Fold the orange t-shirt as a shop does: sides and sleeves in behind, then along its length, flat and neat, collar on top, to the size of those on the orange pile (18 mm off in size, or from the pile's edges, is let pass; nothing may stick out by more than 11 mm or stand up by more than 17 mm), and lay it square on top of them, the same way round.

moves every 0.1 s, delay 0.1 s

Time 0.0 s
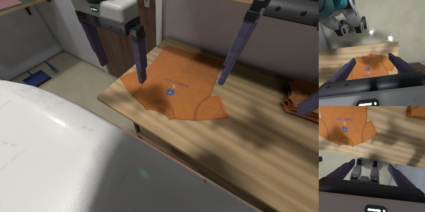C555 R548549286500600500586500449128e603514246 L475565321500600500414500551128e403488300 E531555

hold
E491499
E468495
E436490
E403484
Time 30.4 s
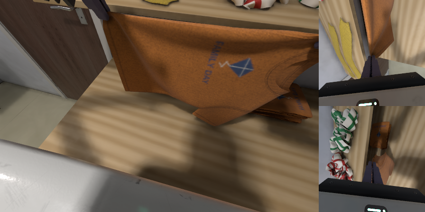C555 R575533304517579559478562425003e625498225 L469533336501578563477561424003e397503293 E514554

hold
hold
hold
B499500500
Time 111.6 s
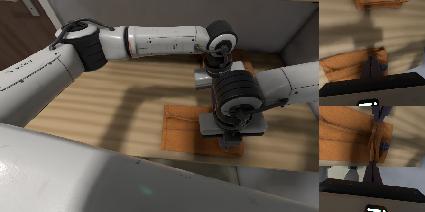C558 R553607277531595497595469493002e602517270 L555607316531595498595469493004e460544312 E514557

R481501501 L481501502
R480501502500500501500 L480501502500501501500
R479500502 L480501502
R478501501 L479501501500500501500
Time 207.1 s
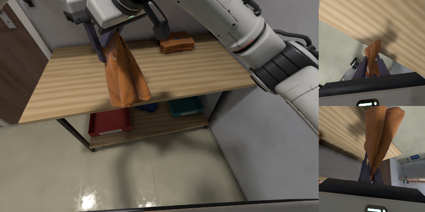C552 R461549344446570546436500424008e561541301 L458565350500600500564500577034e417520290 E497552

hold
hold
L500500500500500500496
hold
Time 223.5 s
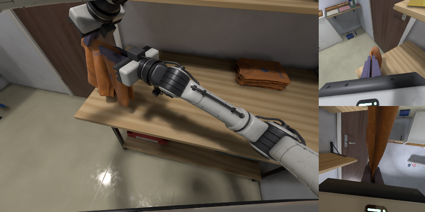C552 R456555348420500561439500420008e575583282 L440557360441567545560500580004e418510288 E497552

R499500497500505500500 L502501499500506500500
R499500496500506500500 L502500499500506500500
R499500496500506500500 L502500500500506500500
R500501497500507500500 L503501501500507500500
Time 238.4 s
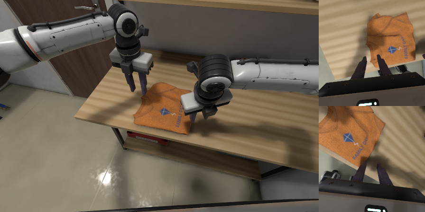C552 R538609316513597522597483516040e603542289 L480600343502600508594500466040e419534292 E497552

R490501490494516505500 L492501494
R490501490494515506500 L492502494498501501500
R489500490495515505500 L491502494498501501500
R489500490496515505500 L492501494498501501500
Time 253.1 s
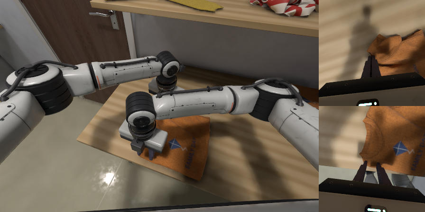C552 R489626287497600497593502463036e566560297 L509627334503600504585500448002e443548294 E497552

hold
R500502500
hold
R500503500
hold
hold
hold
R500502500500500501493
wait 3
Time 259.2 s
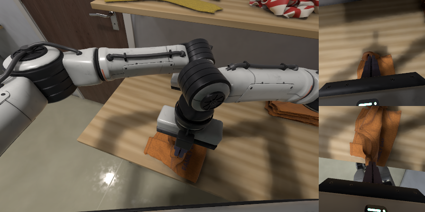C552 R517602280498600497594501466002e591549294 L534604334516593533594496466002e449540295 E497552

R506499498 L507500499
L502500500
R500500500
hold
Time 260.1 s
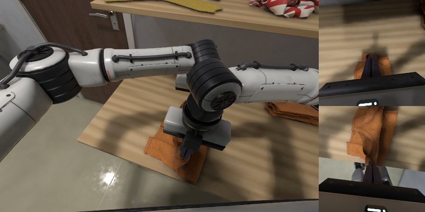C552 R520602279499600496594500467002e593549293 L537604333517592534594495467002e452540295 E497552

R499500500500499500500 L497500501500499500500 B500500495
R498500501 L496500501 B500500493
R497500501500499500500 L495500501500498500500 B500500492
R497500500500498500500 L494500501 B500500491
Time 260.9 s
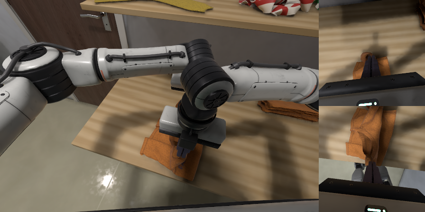C552 R517602280499600496595500470002e591549294 L532604334516592535595495470002e448540295 E497552

R494500501500497501500 L489500503500497500500 B500500486
R493500501500497501500 L488500503501498500500 B500500484
R493500501500497500500 L487500502500497500500 B500500483
R493500502500497500500 L487500502500497500500 B500500483
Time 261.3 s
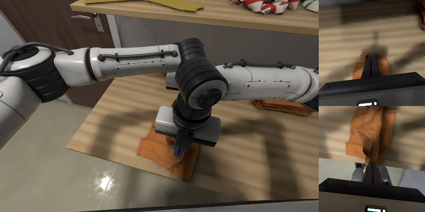C552 R515602280499600496597500474002e588549295 L528604336515592535596494474002e444540295 E497552

R492500502500497500500 L485500503500497501500 B500500482
R491500501500497500500 L484500503500496501500 B500500481
R490500501501496500500 L484500503500496500500 B500500480
R490500501501496500500 L483500502500496500500 B500500480
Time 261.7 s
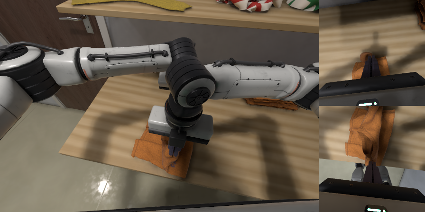C552 R511602281499600496598500478002e585549297 L521604337512593536598495479002e440540295 E497552

R490500501500496500500 L482500502500496500500 B500500479
R490500501500496500500 L482500502500496500500 B500500478
R489500500500496500500 L481501502499495500500 B500500478
R489500500500496500500 L480500501499495500500e486495499 B500500478
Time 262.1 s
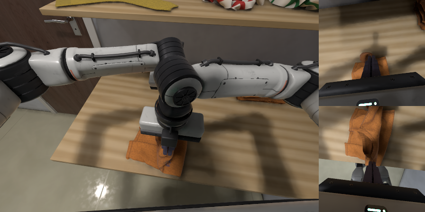C552 R507602281500600497599500485002e580549298 L514604338511592537599495485002e433540295 E497552

R489500500500495500500e489497503 L479500501500496500500e483496499 B500500477
R488499500500495500500 L480500501500496500500 B500500476
R488499500500496500500 L480500500500495500500 B500500476
R488501500500496501500 L479501500500495500500 B500500476
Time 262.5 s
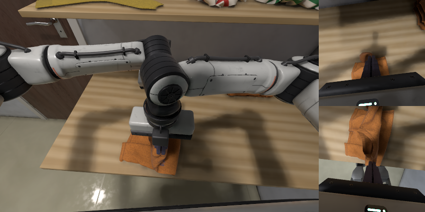C552 R502601282500600497600500492002e574547299 L505603338508593537599494491002e426538294 E497552

R488500500500495501500 L478500500500495500500 B500500476
R488500499500495500500 L478500499500495501500 B500500475
R487500499500495500500 L477500498500495501500 B500500475
R487500499500495500500 L478500498500495500500 B500500475
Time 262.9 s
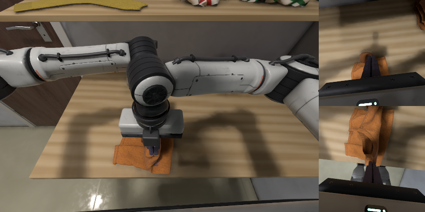C552 R496601281500600496600500498002e569547300 L495603338505592538600495499002e419538292 E497552

R487500499500495500500 L478500498499495500500 B500500476
R488500498500495500500 L477500498499495500500 B500500476
R488500498500495500500 L477500497500495500500 B500500475
R488500498500495500500 L478500497500495500500 B500500475
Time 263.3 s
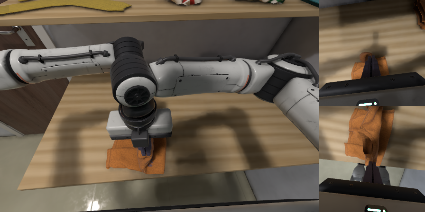C552 R491601281500600496600500506002e563547300 L485603337503593537600495506002e412538289 E497552

R488500498500495500500 L479500496500495500500 B500500476
R487500497500495501500 L478500496500494500500 B500500477
R487500497500495501500 L478500495500494500500 B500500477
R488500497501495500500 L479500495500495500500 B500500478
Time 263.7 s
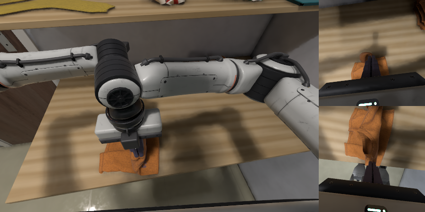C552 R485601280500600496599500514002e557547300 L476603335500593538599494514002e404538286 E497552

R489500497501496500500 L479500495500496501500 B500500478
R489500497500496500500 L480500495499496501500 B500500478
R489500497500495500500 L481500495499495500500 B500500479
R490500496500495500500 L482500495500495500500e486495491 B500500480
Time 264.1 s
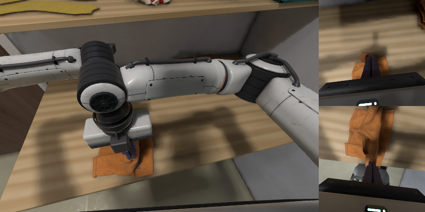C552 R480601278501600497598500521002e551546300 L466603333497593538598495521002e398538282 E497552

R490500496500496500500 L481500494500496500500e486496490 B500500481
R490499496500496500500 L482500494500496500500 B500500481
R490499496500496500500 L484500493500496500500 B500500482
R491500497500496500500 L485501494500496500500 B500500483
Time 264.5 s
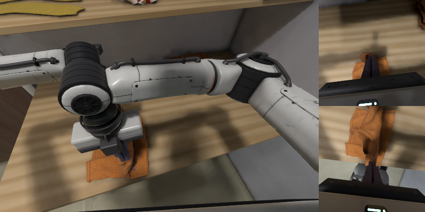C552 R476601277501600497596500527002e546545299 L458603331495593537596495527002e392537278 E497552

R492500497500497500500 L485500494500496500500 B500500484
R492501496500497500500 L485500494500496500500 B500500485
R492501496500496501500 L486500494500497500500 B500500486
R493500497500497500500 L487500495500497501500 B500500487
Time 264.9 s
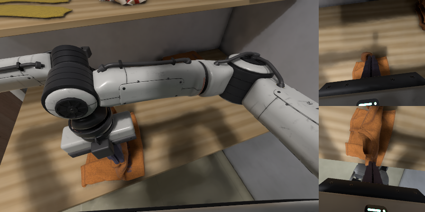C552 R472601275502600497595500533002e542545298 L452603328493593537594494533002e387537274 E497552

R494500497500497500500 L488500495500497501500 B500500488
R494500496500497500500 L489500495500497500500 B500500489
R494500497500498500500 L490500495500497500500 B500500491
R495500498500498500500 L491500495500497500500 B500500492
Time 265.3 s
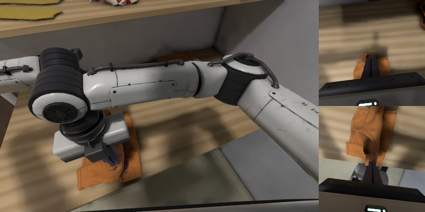C552 R469601274501600497593500537002e539545297 L446603326491592537593495537002e384537270 E497552

R496500498500498500500 L492500496 B500500493
R496500498500498500500 L493500497499499500500 B500500494
R496500498 L495500497499498500500 B500500495
R497500498500499500500 L495500498 B500500496
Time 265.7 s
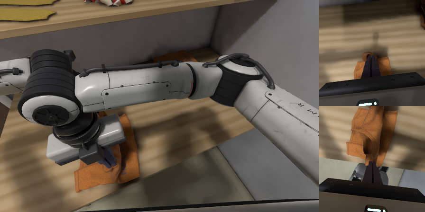C552 R467601273502600497592500540002e537545297 L443603324490593536592495539002e382537268 E497552

L496500498 B500500497
R498500499500499500500 L497500498500499500500
L497500499
R499500499500499500500 L498500499
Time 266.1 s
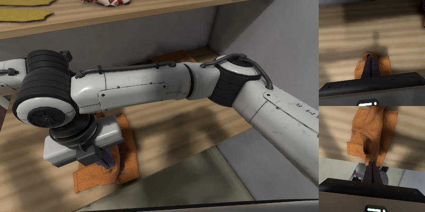C552 R466601272502600497591500541002e536545296 L441603323489593536591495541002e381537266 E497552

L499500499
hold
hold
hold
R505499503 L505500503
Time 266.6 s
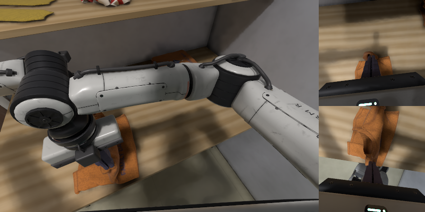C552 R466601272502600497591500542002e536545296 L440603322489593536591495542002e380537266 E497552

R510498506e511491505 L509500507501499500500
R513497509e516484507 L512500509502498501500
R514497510501499500500 L514500510
R516498511 L515500512502499501500
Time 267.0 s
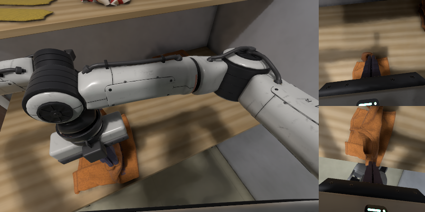C552 R469600274501600497591500542002e540541298 L444603325488592537590495543002e383537269 E497552

R519498512 L517500513502498501500
R521498514501500500500 L519500514502498501500
R522499515 L520500516503498501500
R524499516501499500500 L521501517503498501500
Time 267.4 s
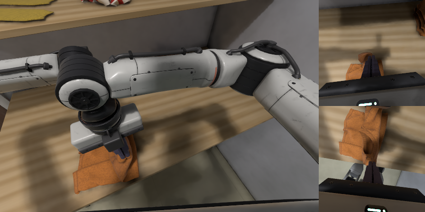C552 R477599279501600498591500542002e549540300 L451603330485591539589495545002e391538277 E497552

R525499517501499500500 L522501518503498501500
R526500518501499501500 L523501519502497501500
R527501519 L523502519
R529503520500500502500 L524503521501498501500
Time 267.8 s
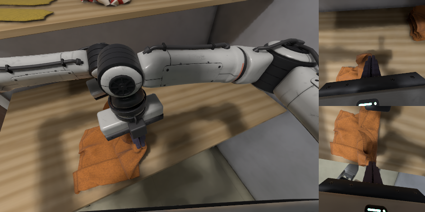C552 R488599287500600500590500544002e562540301 L461603338482589541588495548002e402539285 E497552

R530505522500500503500 L525503522501498501500
R531507523500500503500 L525505523500498502500
R531509522500500503500 L525506523
R530510520500500503500e540504488 L525508520500499501500
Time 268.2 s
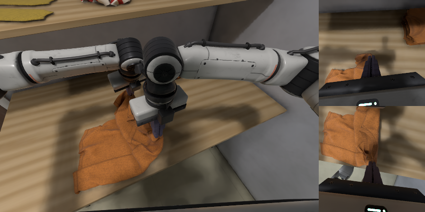C552 R501601296496600500590504544002e579543299 L471605348479589540586498551002e417540291 E497552

R529510519500500503500e536503487 L524508518500498501500
R528511516499500503500e532505486 L524509515499498500500
R527513513499500503500e529512484 L523510511499498500500
R526514511499500503500 L521511509499498499500
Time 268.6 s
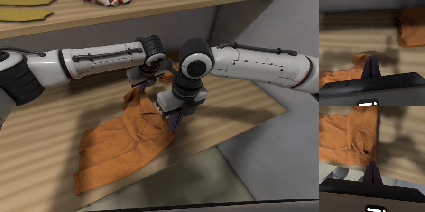C552 R514605305490600499590509544002e595545293 L482608356476590538585500553002e432542295 E497552

R525516509499500503500 L520512508499498499500
R522516508499500503500 L519513507499498498500
R520515506499500503500 L517512506499498498500
R518513505499500503500 L515511504498499498500
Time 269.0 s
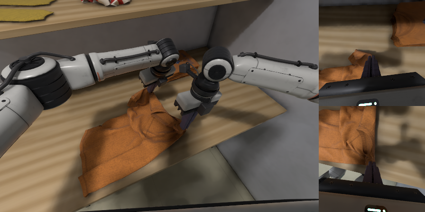C552 R525612309486599497589514543002e606550286 L491614359476591535583500556002e445545295 E497552

R516512503498500503500 L513511503498499498500
R514510502498501503500 L512510501498499499500
R512509501499501503500 L511508500498499499500
R511508500499500502500 L509508499499499498500
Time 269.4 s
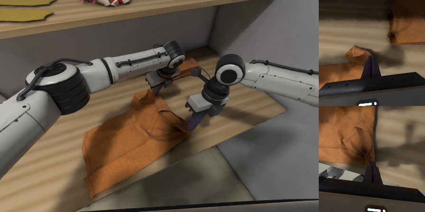C552 R532618310481598494588520543002e612552280 L497619361478592531582500557002e454547293 E497552

R509508500499500502500 L508507499499499498500
R507507500499500502500 L506506500498500499500
R506505499 L506505499498500499500
R503503499
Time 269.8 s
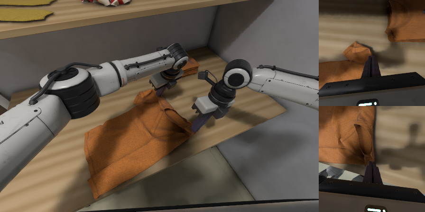C552 R536621310477597493588523542002e616553276 L501622360480594528581500558002e459549292 E497552

hold
hold
hold
hold
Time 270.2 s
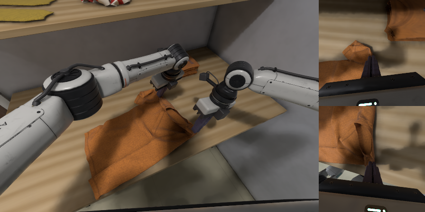C552 R537622310477597493588524542002e616553276 L501623360480594528581500558002e459549292 E497552

hold
R502501499499500502500 L501500499
R503501497498500505500 L503501498500500499500
R504502495497500506500 L504501496500501498500
R505502495496499507500 L504501495
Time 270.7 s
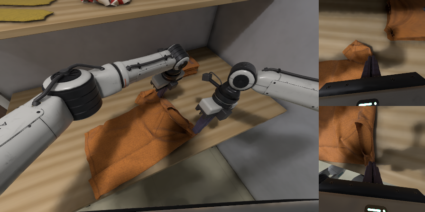C552 R538622309473596491586529542002e618553274 L502623360481594528581499558002e459549292 E497552

R505502495496499507500 L504501495499501498500
R505501495497500507514 L504501495499502498515
R505501495498500506500 L503501496500501498514
R504501497498500505500 L503501497500500499500
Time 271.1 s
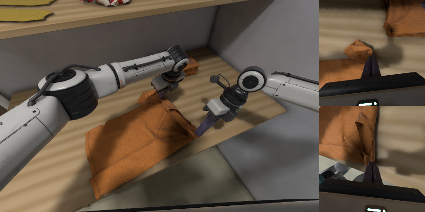C552 R540623307463592486583539540002e622553269 L504623357484595528583497556002e456550292 E497552

hold
hold
hold
R501500500 L501500500
R504501502 L504501501501501498500
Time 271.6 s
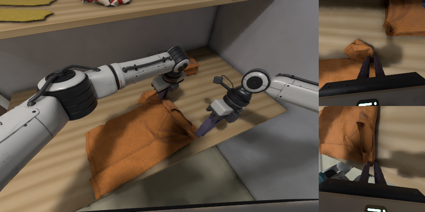C552 R541623307460590485581543540016e623554267 L505623357485595528583497556016e456550292 E497552

R508501503 L507501503501501497500
R510501504 L507501504502500497500
R510501505 L509501505502500497500
R510501505 L509501505502500496500e500498500
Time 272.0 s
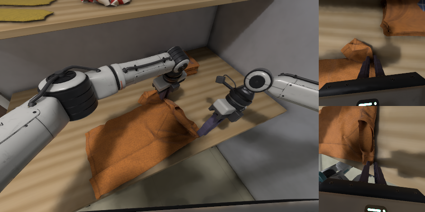C552 R544623308460590485581543540016e624553266 L507624358488595529583493556016e456551292 E497552

R511500505 L510500505503500496500
R511500505 L510499505503500496500
R511500505500500499500 L511499503503500496500
R511497506501500497500 L511497504503500496500
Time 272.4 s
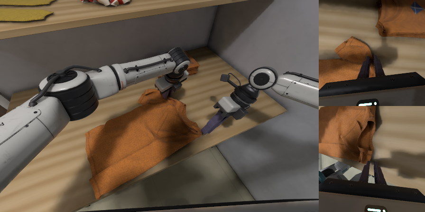C552 R548624310460590485581543540016e625553265 L511624360494594533582486555016e457550292 E497552

R511494506502500496500 L511494504503500496500
R510492505502500495500 L510491503503500496500
R507490504503500495500 L508489501503500496500
R503488502503500494500 L504488499501501498500
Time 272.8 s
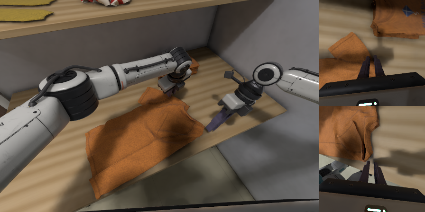C552 R553621312465593487583537541016e625551265 L516621362499593537581479554016e456550292 E497552

R500487501503500493500 L500487498
R497487500503500493500 L498486497499501501500
R494485499504500493500 L496485496499502501500
R491484498503500493500e494492511 L495485496499502501500
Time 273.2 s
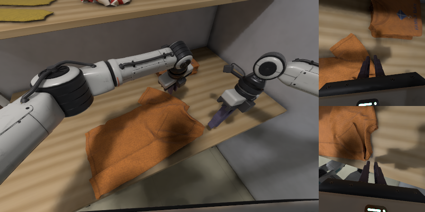C552 R553616313474596491587527542016e625549267 L517616361501593538582477553016e454548293 E497552

R491486498502500494500e493492512 L494486496499501501500
R494492499 L496491497
R499498500501500499500
hold
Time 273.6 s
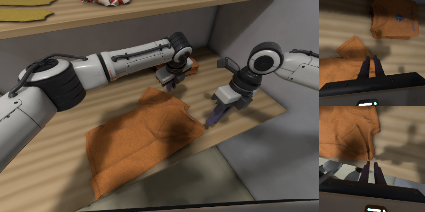C552 R550610312482598495588518543016e623546271 L515610359501593537583479552016e451545294 E497552

R500500500
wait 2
B500500505
B500500518
B500500536
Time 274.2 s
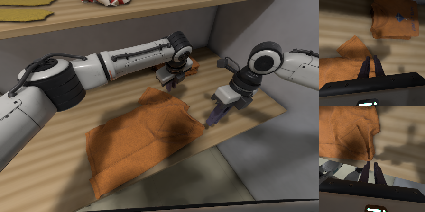C552 R550610312482598496588518543016e622546271 L514610359500593537583479552016e451545294 E497552

R498500501 L498500501 B500500551
B500500558
L499500500 B500500556
B500500547
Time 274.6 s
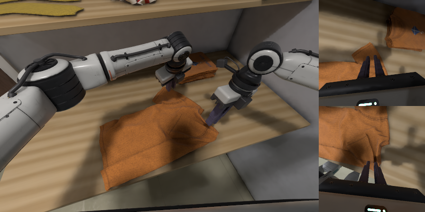C552 R550610312482598496588518543016e622546271 L514610359500593537583479552016e451545294 E497552

B500500532
L501500500 B500500514
R502500499 L503500500
hold
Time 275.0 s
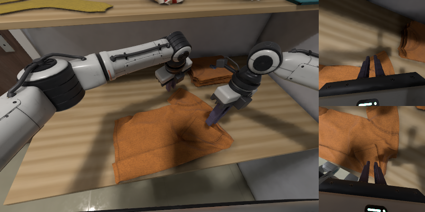C552 R550610312483598495589518543016e622546271 L514610359501593537583479552016e451545294 E497552

hold
L499500500
hold
hold
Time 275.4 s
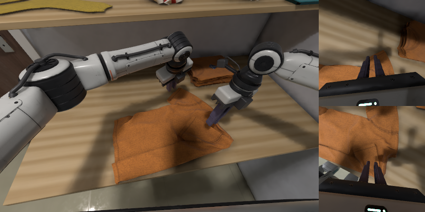C552 R550610312482598496588518543016e623546271 L515610359500593537583479552016e451545294 E497552

R501500506501497499529 L492499493499497500529
R501500512501493498500 L483499485497494500500
R500499515501491498500 L479499482496493501500
R501500515501490498500 L478499480495492501500
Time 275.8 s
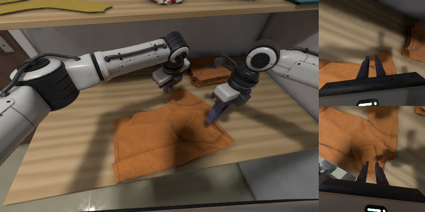C552 R550610316484599495586516549035e621546272 L510610355498594534580480557030e447545294 E497552

R501500516502490497500 L477498479495491501500
R500500517502489497500 L476498479495490501500
R500500518502488497500 L475498478494490501500
R500500518502488497500 L474498477494490501500
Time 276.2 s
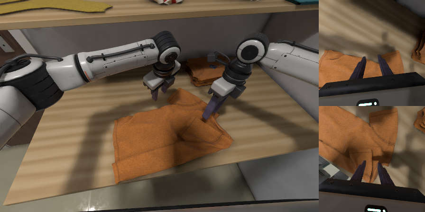C552 R550610323489599495577512563045e617546277 L500609346493596527571486569045e438546294 E497552

R500500518503488496500 L474498477494489501500
R499500518503487496500 L474498478494489501500
R499500518503486497500 L474498480493488502500
R499500518502486497500 L474499481493488502500e484498497
